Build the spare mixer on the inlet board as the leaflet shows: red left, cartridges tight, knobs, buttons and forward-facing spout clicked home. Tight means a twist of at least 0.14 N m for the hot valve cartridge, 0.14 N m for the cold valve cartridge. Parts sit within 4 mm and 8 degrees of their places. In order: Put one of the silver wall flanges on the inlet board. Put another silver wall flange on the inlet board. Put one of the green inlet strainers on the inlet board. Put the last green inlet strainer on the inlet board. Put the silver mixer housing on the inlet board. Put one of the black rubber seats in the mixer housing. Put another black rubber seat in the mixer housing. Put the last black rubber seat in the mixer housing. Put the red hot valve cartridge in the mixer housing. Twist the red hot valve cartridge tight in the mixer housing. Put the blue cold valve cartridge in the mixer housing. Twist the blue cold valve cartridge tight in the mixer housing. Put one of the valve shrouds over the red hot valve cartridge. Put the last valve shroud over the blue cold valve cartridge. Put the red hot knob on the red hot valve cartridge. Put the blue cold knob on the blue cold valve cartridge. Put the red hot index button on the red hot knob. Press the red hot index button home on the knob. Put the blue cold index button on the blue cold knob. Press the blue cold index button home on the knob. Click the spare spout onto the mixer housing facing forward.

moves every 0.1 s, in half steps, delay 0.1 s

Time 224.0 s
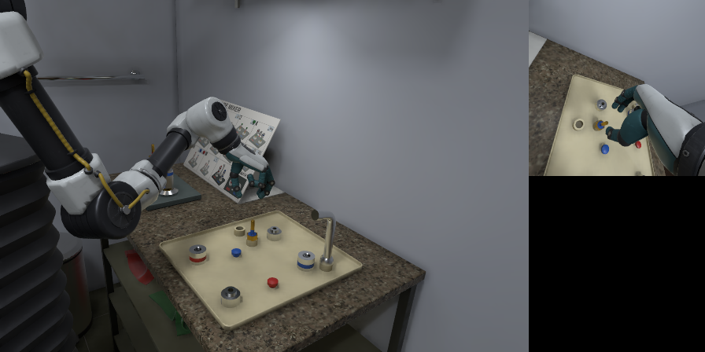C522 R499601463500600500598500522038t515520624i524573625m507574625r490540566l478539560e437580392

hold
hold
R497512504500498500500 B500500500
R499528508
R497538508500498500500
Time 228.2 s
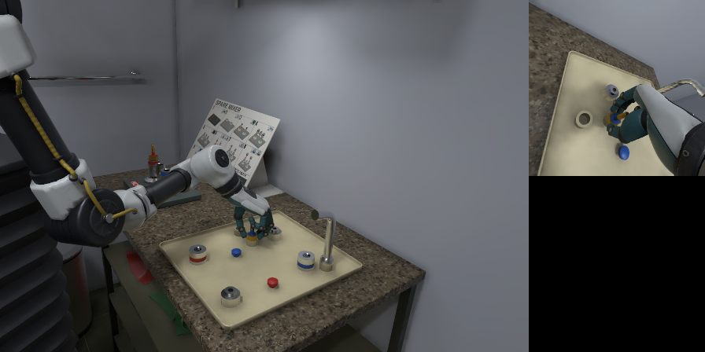C522 R500627461500600500599500516023t515526624i524564626m507565626r490540566l478539560e431582390

Rt502520494i498492497m499492496
Rt502519494m499491496r500500497l501500497
Rt501519495i499491498m500490496r500500497
Rt500518495r500500497l501500497
Rr500500497
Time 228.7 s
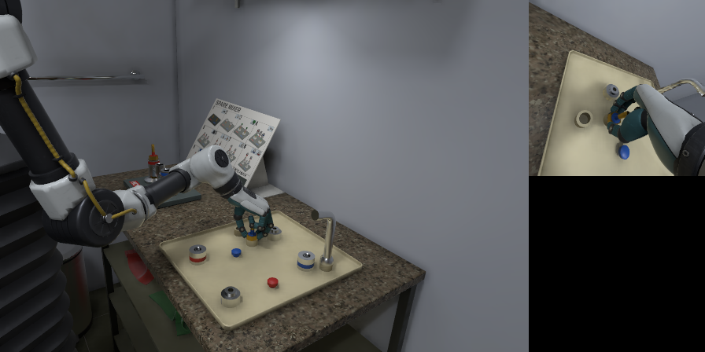C522 R500628461500600500599500516019t516530624i523563625m506565625r490540563l479539557e431582390

Rt500518494r500500497l500500498
Rr500501497l500500498
R498496500
R498490500r500501498l500501498
R498480500
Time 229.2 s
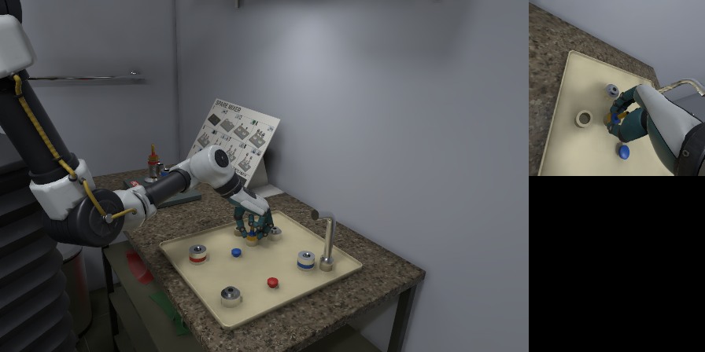C522 R500628461500600500599500516019t516530624i524563625m506565625r490540558l479539553e431582390

R498470500
R498462502500498500500m500489496r499501499l500501499
R495452505500482500500
R490442510500464500500
R485428516500446500500t499518494r500502499l500501499
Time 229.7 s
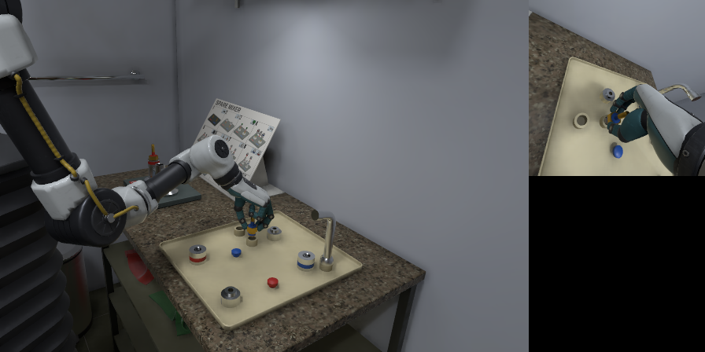C522 R500619462500600500597500524019t516530624i524563625m507565625r490542556l478541551e433582388

R480418521500436500500
R477418528500428500500
R472432534500424500500
R469454539500430500500
R469478539500442500500
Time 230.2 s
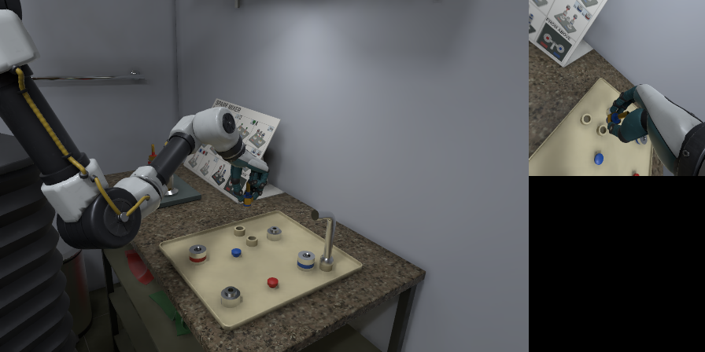C522 R494601469500600500566500575019t515530624i524562625m507565625r490543556l478542550e442579385

R474492534500456502500
R480496523502470502500
R490496512502484500500
R495496503
hold
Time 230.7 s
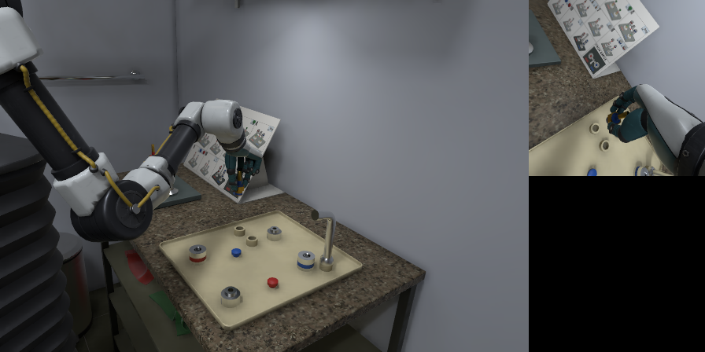C522 R490600475500600500542500591019t515530624i524562625m507565625r490543556l478542550e444578387

hold
B500500503
B500500513
B500500528
B500500543
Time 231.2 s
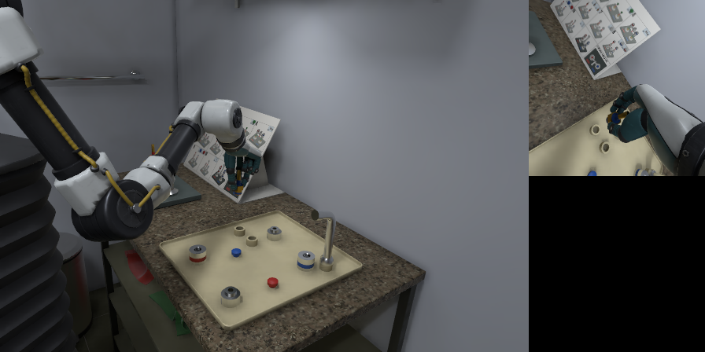C522 R488600477500600500540500592019t515530624i524562625m507565625r490543556l478542550e444578388

B500500556
B500500565
B500500573
B500500576
B500500576
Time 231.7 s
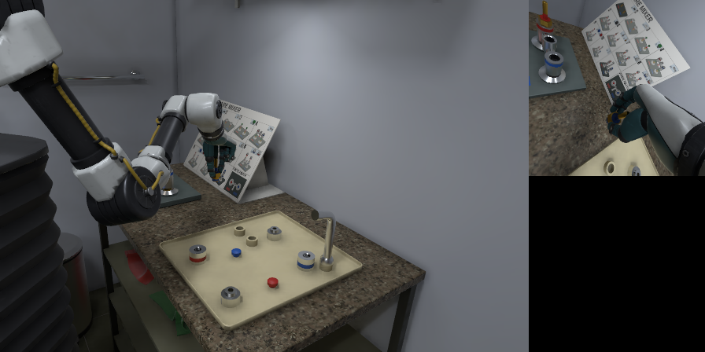C522 R469600500500600500521500598019t515530624i524562625m507565625r490543556l478542550e443578404

B500500572
B500500565
B500500555
B500500544
B500500530
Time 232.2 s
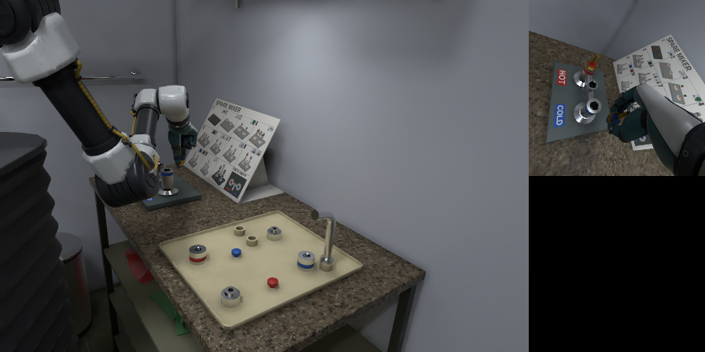C522 R439600522500600500496500600019t515530624i524562625m507565625r490543556l478542550e438578423

B500500514
hold
Rt501517494m499488495
hold
hold
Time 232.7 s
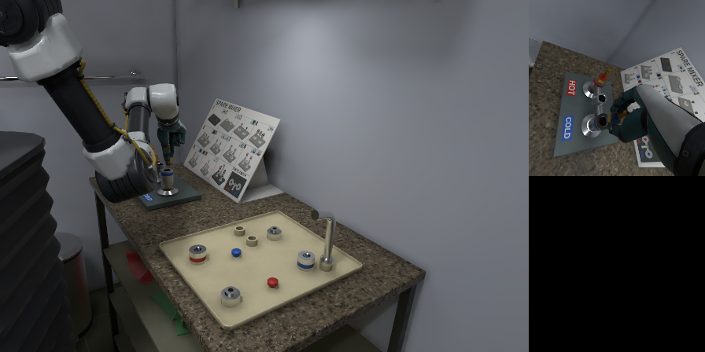C522 R431600526500600500490500600019t515530624i524562625m506565625r490543556l478542550e436578427

hold
hold
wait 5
R494500497
R492504497
R492506497
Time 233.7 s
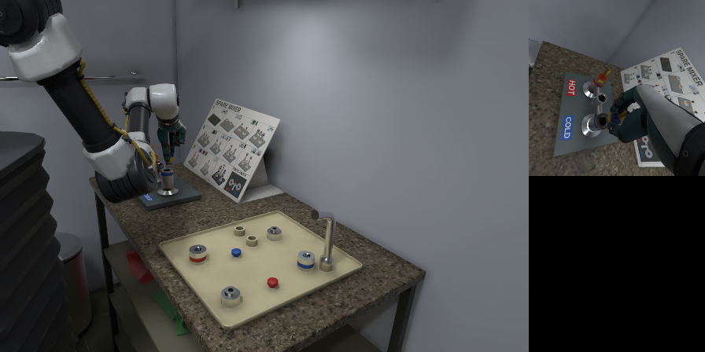C522 R431600526500600500490500600019t516530624i524562625m506565625r490543556l478542550e436578427

R492506497
R492506497
R494506497
R496506497
R498506498
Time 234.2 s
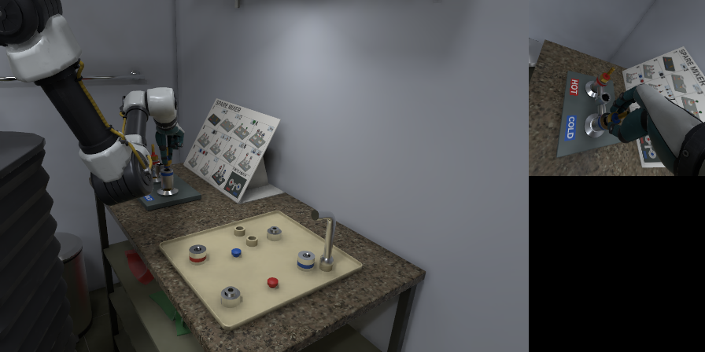C522 R430602525500600500490500600019t516530624i524562625m506565625r490543556l478542550e434579426

R498506500
R498506500
R498506500
R498508498
R498508498
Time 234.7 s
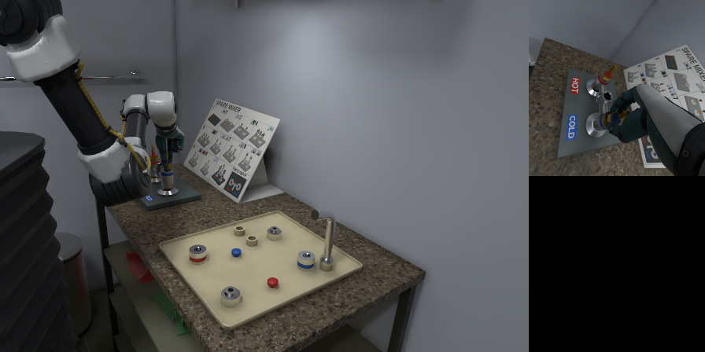C522 R430605525500600500490500600019t516530623i524562625m506565625r490543556l478542550e433579425

R498506498
R498504500
R498504498
hold
R500502498
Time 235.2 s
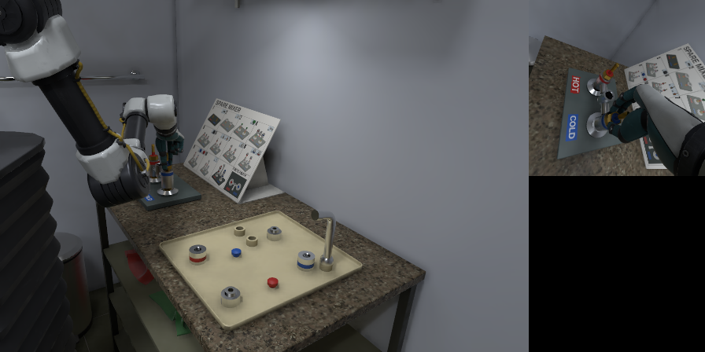C522 R430607525500600501490499600019t516530623i524562625m506565625r490543556l478542550e433579424

R498498500
hold
R498498498
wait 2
Rt499517495
R498498498500512500500t499518494i498492497
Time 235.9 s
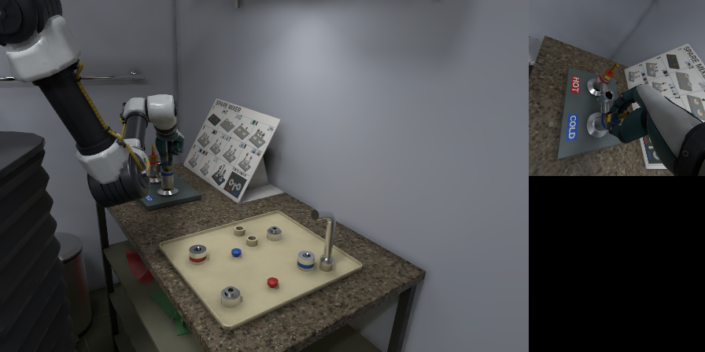C522 R430607525500600500490500600019t516530623i524562625m506565625r490543556l478542550e433579424

R500498498500538500500
R500498498500568500500
R500498498498592500500
R500498498498606500500
R500498498498614498500
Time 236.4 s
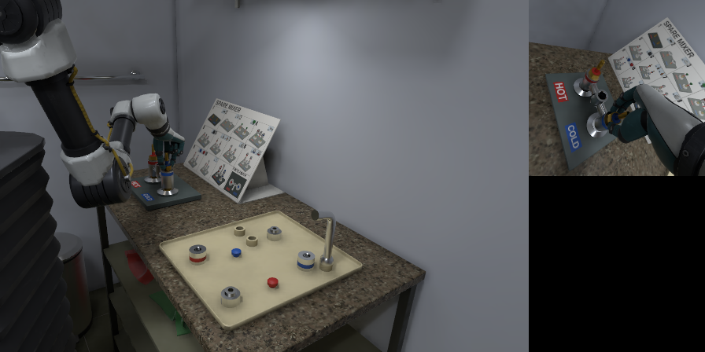C522 R430607526499600500532500595019t515530623i524562625m506565625r490543556l478542550e421581426

R500498498498614498500
R501498496500612498500
R501498496500606498500t500510497i499496498m500493497
R499498496498588500500t500501500i500499500m500499500
R499498496498556500500t500498500i500502500m500502500
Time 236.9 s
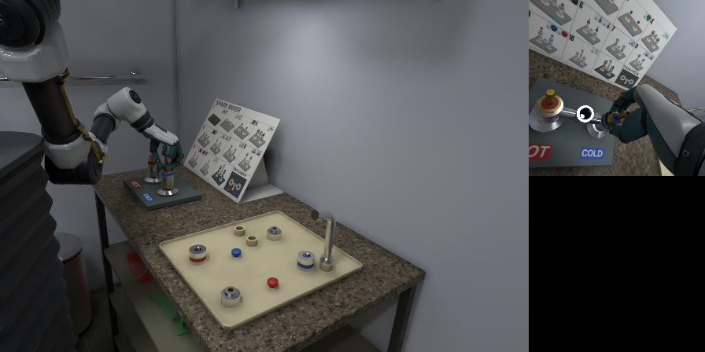C522 R430607526500600501597500524019t515529623i524562624m506565625r490543556l478542550e404575441

R499498496500514500500t500497500i500504500m500504500
R499498496500468500500t499491500i500511500m500509500r500499502l500499501
R499496496500420500500t499490500i500513500m500509500r500498504l500499503
R499494496500390500500t500493500r500497505l501498506
R499496496502380500500i500503500r500499506l501499504
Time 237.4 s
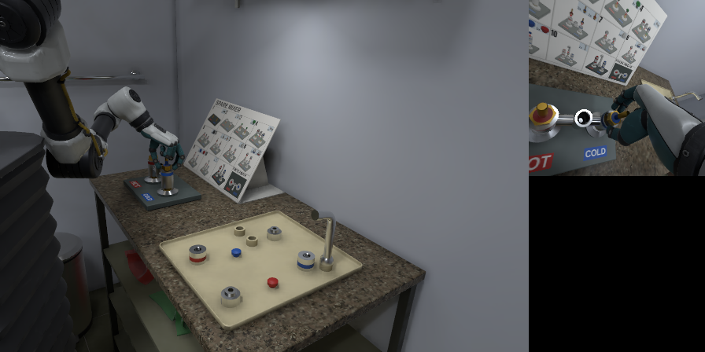C522 R430607525500600499593500536041t515519624i524575625m506575625r490542559l478541553e406578436

R498496500502378500500t500499501i500500501
R498494500502380500500r500501503l500500502
R496494499502382500500r500500502
R496494499502386500500r500500502
R496494499502386502500l500500502
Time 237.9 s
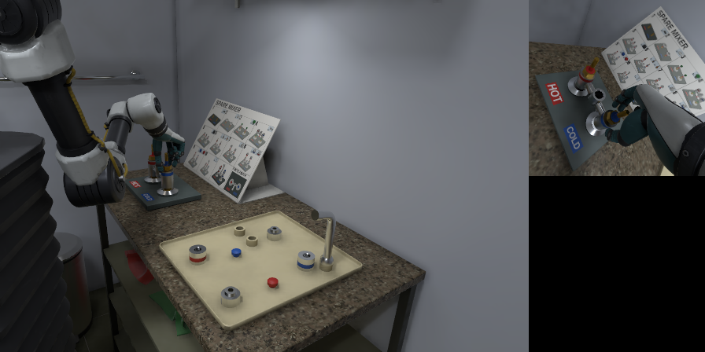C522 R430607525501600499525501597044t515517625i524576626m506576625r490541564l478540557e423581425

R498494500502388502500r500499501
R498494500502388502500l501500501
R498494502500390502500l501499501
R498494502500390502500t500503500i500497500m500498501
R498492502500398502500t500506500i500494500m500496501
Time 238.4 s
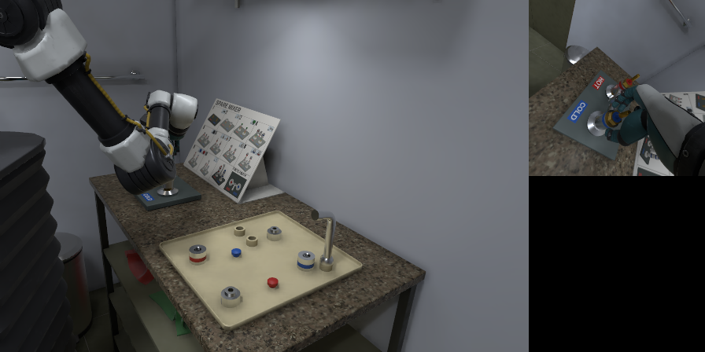C522 R430608525502600499431501573044t515517625i524576626m506576625r490540566l479540559e445572431

R498492500500408502500i500494500m500495500
R496492499499426504500t500505500i500494500m500494500
R496494499500450502500t500505500i500494500m500494500
R498494498500472500500t500505500i500494500m500495500
Rt500505500i500494500m500494500
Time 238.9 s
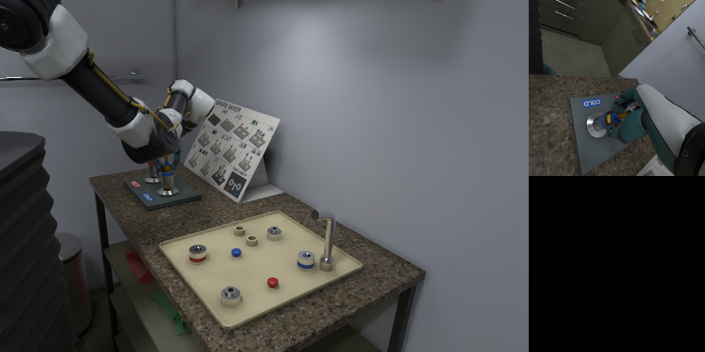C522 R430607525500600500400500509028t515525625i524567626m506568626r490540566l479539560e441563449

Rt500501500m500494500
Rt500503499i499497499m500499499
Rt501512497i499494498m500495497r500501499l500500499
R498496498500520500500t502521494i498491497m500492496r500500497l500500497
R498494500500546500500t503524492i498489496m500489495l501500497
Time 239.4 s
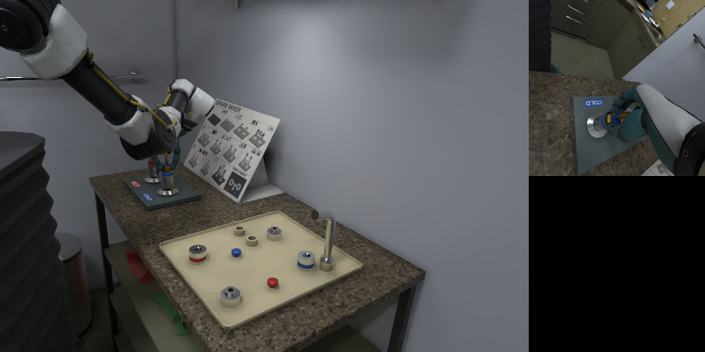C522 R430607525500600500400500505021t515528625i524563626m506565625r490540565l479539559e440562450

R498494498500574500500i498489496r500500497
R496494497502594500500t503523492i498488496m499488495r500500497l501501497
R497494495502604500500r500500497
R496494497502604500500r500500497l500500498
R496496499502606500500r500501497l500500498
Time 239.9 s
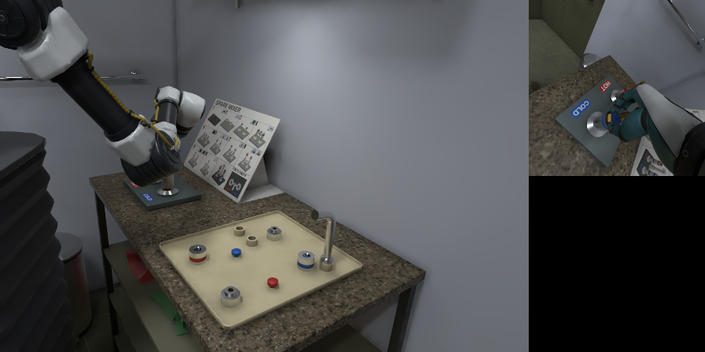C522 R430607525500600500430500571019t515530624i524562625m506565625r490540560l479540554e446570433

R496496499500606500500
R496494499500606500500
R498494500500608498500r499501498l500501498
R498496500500606498500
R498496500498606498500
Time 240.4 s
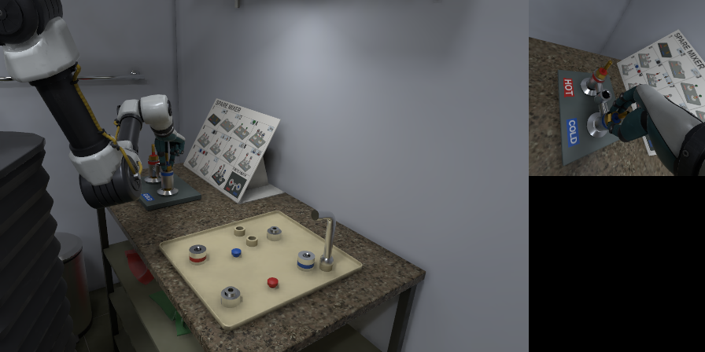C522 R430607525499600500517500599019t515530624i524562625m505565625r490541557l479540552e429580424

R498496498498606498500t501522493r500502499l500501499
R500496498498608498500
R500496498498608498500
R500496498498606498500t501520494i498490497m500489496
R500496498498596498500t500509498i499496499m500495499
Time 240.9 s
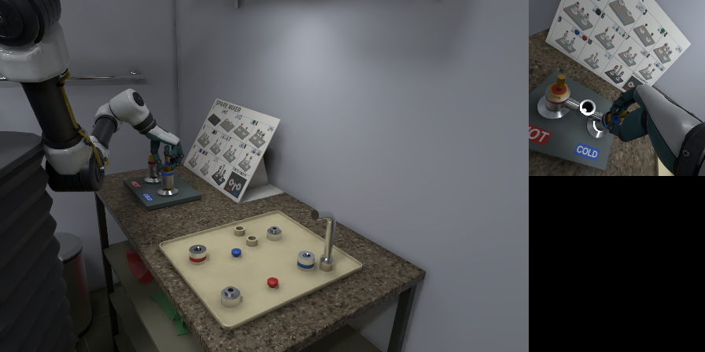C522 R430607526499600501594500535019t516530624i524562625m505564625r490543556l478542551e405577438

R501496496498578500500t500499500i500501500m500501500
R499496496500542500500t500498500i500503500m500503500
R499496496500502500500t500496500i500505500m500505500
R497496495500452500500t500489500i500513500m500512500r500499502l500500502
R497496495500408500500i500513500m500508500r500498506l500499503
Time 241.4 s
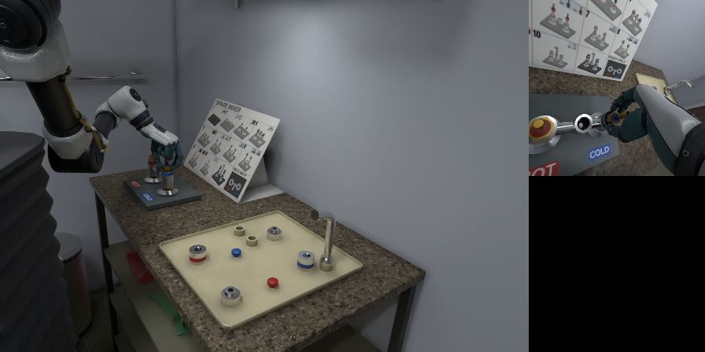C522 R430607526500600500599500514032t515524625i524569625m505571626r490543556l478542551e403574443

R499496496500386500500t500494500i500507500m501505500r500499504l501498506
R499496496500378498500r500497504l500499503
R498496498502378500500r500498504
R498496500502380500500l500500502
R498494500502384500500
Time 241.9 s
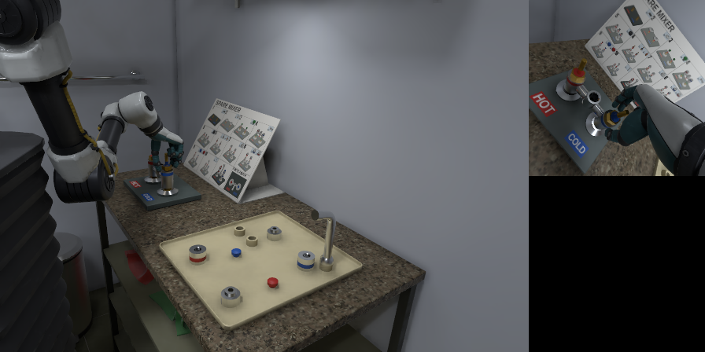C522 R431607525500600499537501593044t515517625i524576625m506576626r490539564l478540556e420582426

R496496499502388500500r500501502
R496496499502390502500l501500502
R496494499500390502500
R498494500500388502500
R498494500500388502500l500499501
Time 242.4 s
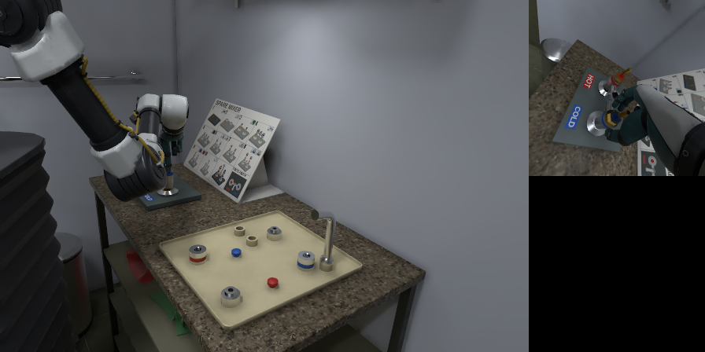C522 R430607525501600499451501587044t515517625i524576625m506576626r490540566l479540559e440576426

R498494500501390504500t500506500i500495500m500494500
R498494500501400504500
R496494499500414502500t500506500i500495500m500494500
R496494499500434502500t500505500i500495500m500494500
R496494497500454502500t500505500i500495500m500494500
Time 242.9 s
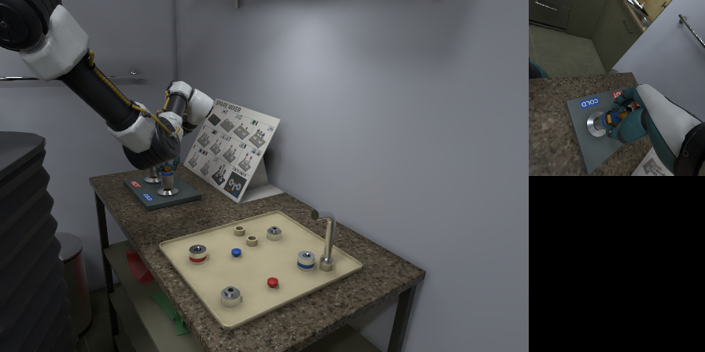C522 R430607525500600500402500519032t515524625i524570625m506570626r490540566l478539560e444565444

R498494498500478500500t500505500i500495500m500494500
Rt499506500i500495500m500494500
Rt499501499i500495500m500499499
R498496498500500500500t500503499i499499500m500497499
Rt501512497i499496499m500493497r500500499l500500499
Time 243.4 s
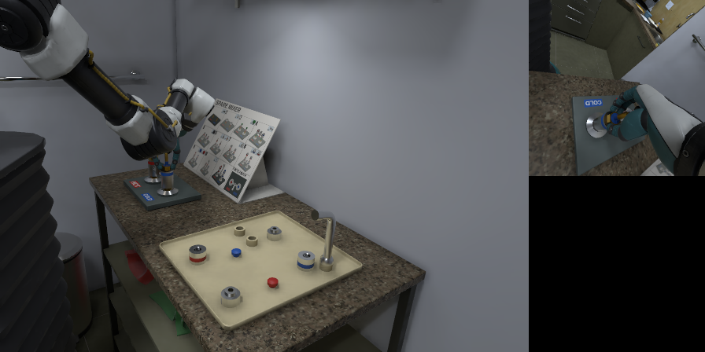C522 R430607525500600500400500504023t515527625i525564626m506565626r490540566l478539560e441562450

R498496498500504500500t502520494i498493497m499489496r500500497l501500497
R498496498500528500500i499492497
R498496498500556500500t501518495r500500497l501501497
R499496496500580498500r500500497l501501497
R499496496500596498500t501518495m500489496
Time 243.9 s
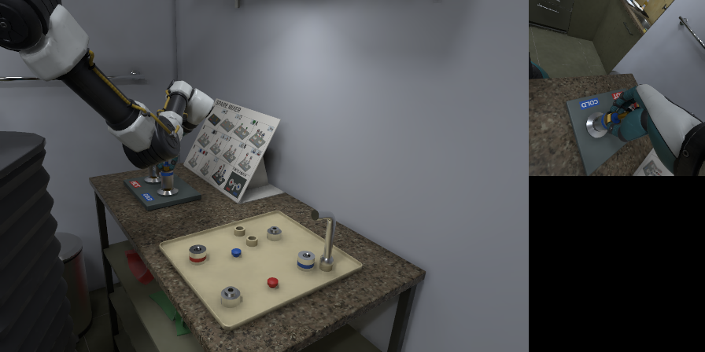C522 R430607525500600500405500530020t516529624i524563625m506564626r490540562l479540556e444565445

R496496497500604500500t501520494i498492498m500488495r500500497l500500498
R496496497500606500500t502522492i498491497m500486494l500500498
R496498497502604500500t502523492r500501497l500500498
R496498497502604500500l500501498
R498496500500608498500
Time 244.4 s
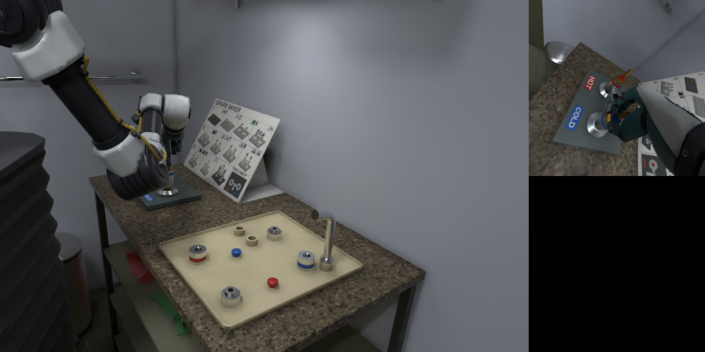C522 R430607525499600500466500594019t516530624i524563625m506564626r490540558l479540553e442575427

R498496500498606498500r499501499
R498498500498606498500
R500498498498606498500t501522492r500501499l500501499
R500498498498608498500
R500498498498606498500
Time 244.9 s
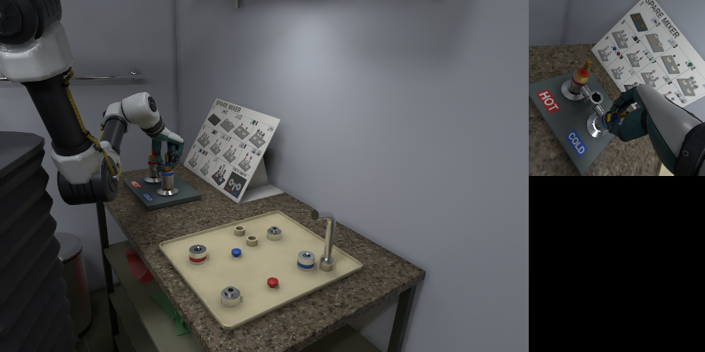C522 R430607526499600500557500582019t517530624i524563625m506564626r490542556l478541551e416581427

R498498498498606498500t499519494i499492498m500488495r499501499
R500496498498604498500t499512497i499495499m500492497r500501499
R500496498500590500500t500504499i499499500m500497499r500501500
R498496498500570500500t500499500i500501500m500501500r500499501
R499496496500530500500t500498500i500504500m500503500
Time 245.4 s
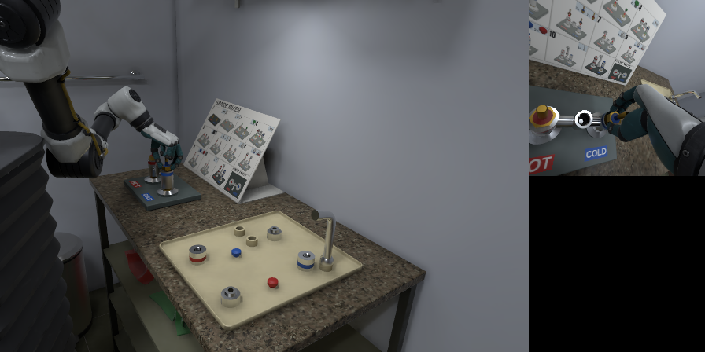C522 R430607526500600500600500509021t516528625i524563625m506565626r490543556l478542551e403574443

R499498496500488500500t500496500i500505500m500505500
R499498496500438500500t499489499i500513500m500512499r500498503l500498504
R499496496500400500500i500511500m500509499r500499506l500499503
R499496496500380500500t499494500i500506500l501498506
R498496498502378500500r500500503
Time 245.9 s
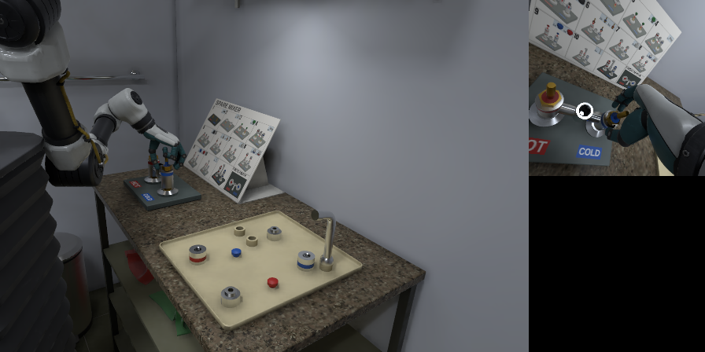C522 R431607525500600499588501548044t515518624i524576625m506576625r490540561l478540554e405577438

R498496500502378500500r500500502l500500503
R496494499502382500500t500501500m500499500r500500502l500500502
R496494499502386500500r500500502l500500502
R496494499502386500500r500500502
R496496497502386502500r500500502
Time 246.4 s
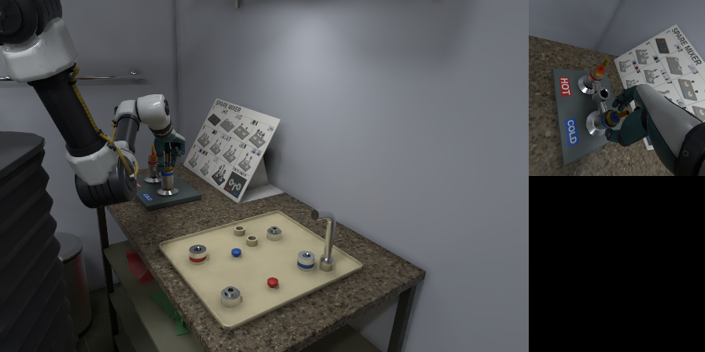C522 R431608525501600499503501600043t515518624i524576625m506576625r490540565l478539559e426581425

R496494497502388502500
R498494500502388502500
R498494500500388502500
R498494502500392502500t500505500i499495500m500496500
R498492502499402504500
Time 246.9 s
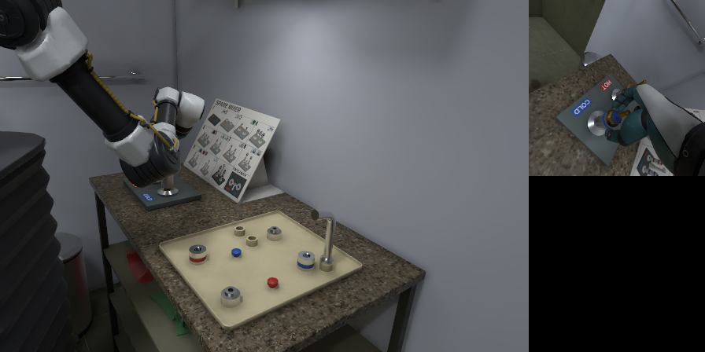C522 R431608525502600500418502557043t515518624i524576625m506575625r490540566l478539559e446571433

R496492499499420504500t500505500i500495500m500496500
R496494499500442502500t500504500i500496500m500496500
R496494497500462500500t500504500i500496500m500496500
R499494496500482500500t500504500i500495500m500496500
R499496496t500504500i500496500m500496500
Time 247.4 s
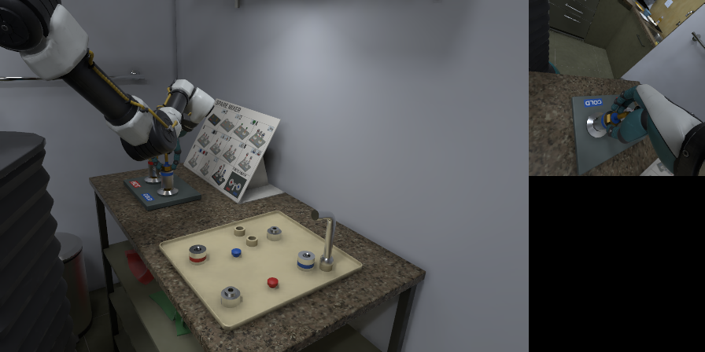C522 R430607525500600500400500504028t515525625i524568625m506568625r490540566l478539559e441563450

Rt500505500i500496500m500496500
Rt500505500i500495500m500495500
R498496500500512500500t499500500i500498500m500501500
R498496500500536500500t500508498i499497499m500497499r500500499
R498496498502562500500t501517495i499494498m499493497r500500497l500500497
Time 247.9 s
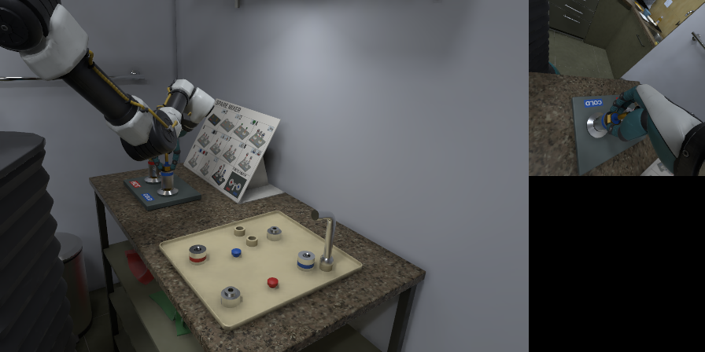C522 R430607525500600500400500509023t515527625i524563626m507566626r490540566l478539559e441563450

R498496498502586500500t502519494i499493498m499491497l501500497
R496496497500600500500r500500497
R496496499500604500500i499493497m500490496r500500497l501501498
R494496499502606500500t502519494i498492497m500489495l501501498
R496496499502606500500t502521493i498491497m500488495r500500497l500500498
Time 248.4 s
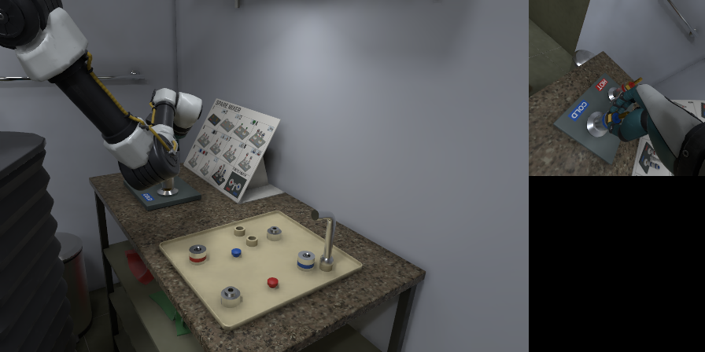C522 R430607525500600500446500584019t515530624i524562625m506565625r490540561l479540555e444574428

R496496499500606500500r500500497l500500498
R498496500498606498500l500500498
R498496500498606498500r500501497l500501498
R498496500500606498500
R500496498498606498500
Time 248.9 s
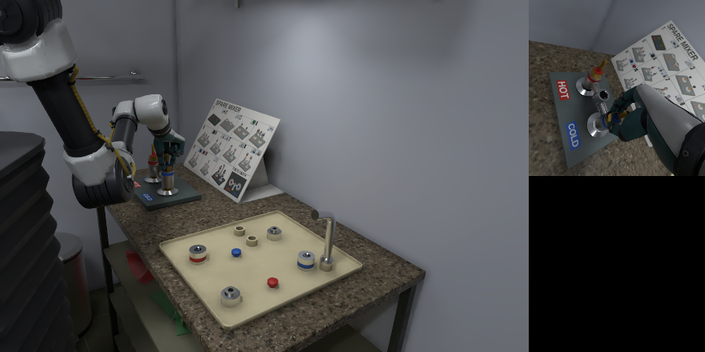C522 R430607526499600500528500596018t516531624i524562625m506566625r490541558l479541552e425581425

R500498498498608498500r499501499l500501499
R500498498498608498500
R500496498498606500500
R500496498498598500500t500512496i499494498m500493497r500501500
R501496496498586500500t500502500i500499500m500499500r501500500
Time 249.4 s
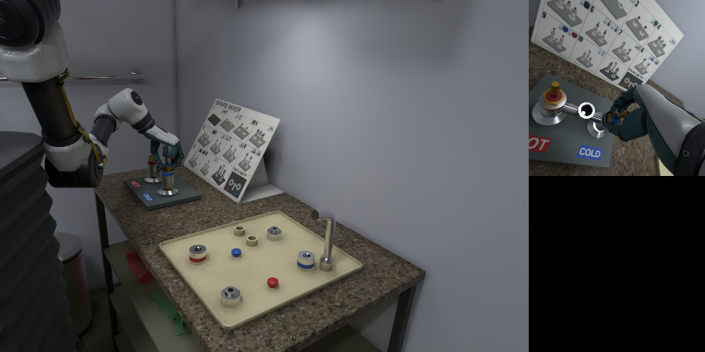C522 R430607526499600500594501534018t517531624i524563625m506565625r490542556l478542551e405578437

R499496496500560498500t500498500i500502500m500502500
R499496496500520498500t500497500i500504500m500504500r500499500
R497498493500472500500t499493500i500509500m500508500r500499502l500499501
R497498493500424502500t499488500i500513500m500509500l500498503
R499496496500392500500t499491500i500510500m500506500r500499506l501497504
